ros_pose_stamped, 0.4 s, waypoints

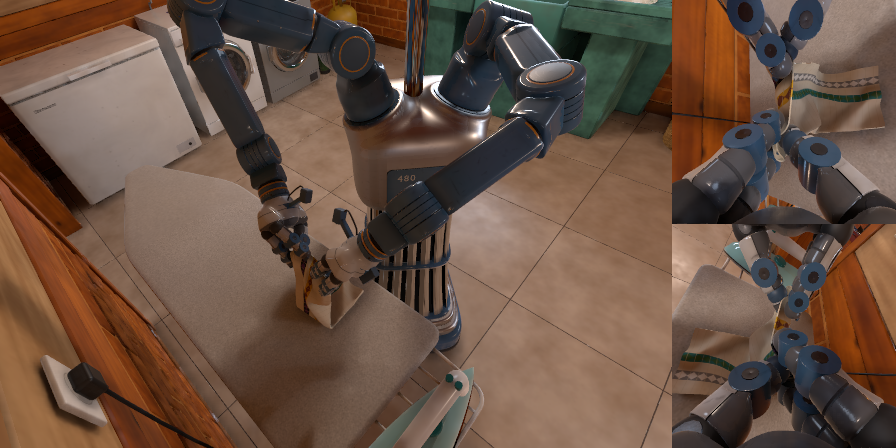R 479 -300 1046, 78 31 -54, 60 -60 52, 0, tips 0 0 113, 23 0 115, -22 0 115. L 540 -238 1047, -4 -68 -74, -60 60 -52, 0, tips 0 5 117, 18 -9 120, -17 -10 120. Camera 911 -173 1586, -68 -7 -73, 1 100 -10
right_pose: {position: {x: 0.4792, y: -0.2997, z: 1.0462}, orientation: {x: 0.760, y: 0.440, z: 0.473, w: 0.070}}
right_gripper: {position: 0.0000}
right_thumb: {thumb_x: 0.0000, thumb_y: -0.0002, thumb_z: 0.1133}
right_index: {index_x: 0.0235, index_y: -0.0003, index_z: 0.1148}
right_middle: {middle_x: -0.0222, middle_y: -0.0001, middle_z: 0.1151}
left_pose: {position: {x: 0.5395, y: -0.2376, z: 1.0471}, orientation: {x: 0.290, y: -0.885, z: 0.338, w: 0.133}}
left_gripper: {position: 0.0000}
left_thumb: {thumb_x: 0.0000, thumb_y: 0.0054, thumb_z: 0.1166}
left_index: {index_x: 0.0177, index_y: -0.0087, index_z: 0.1199}
left_middle: {middle_x: -0.0169, middle_y: -0.0095, middle_z: 0.1202}

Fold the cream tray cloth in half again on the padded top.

right_pose: {position: {x: 0.4798, y: -0.3008, z: 1.0446}, orientation: {x: 0.761, y: 0.438, z: 0.473, w: 0.074}}
right_gripper: {position: 0.0004}
right_thumb: {thumb_x: 0.0000, thumb_y: 0.0045, thumb_z: 0.1101}
right_index: {index_x: 0.0148, index_y: -0.0038, index_z: 0.1135}
right_middle: {middle_x: -0.0152, middle_y: -0.0018, middle_z: 0.1138}
left_pose: {position: {x: 0.5405, y: -0.2384, z: 1.0452}, orientation: {x: 0.289, y: -0.885, z: 0.340, w: 0.130}}
left_thumb: {thumb_x: 0.0000, thumb_y: -0.0046, thumb_z: 0.1101}
left_index: {index_x: 0.0154, index_y: -0.0009, index_z: 0.1163}
left_middle: {middle_x: -0.0149, middle_y: -0.0011, middle_z: 0.1162}
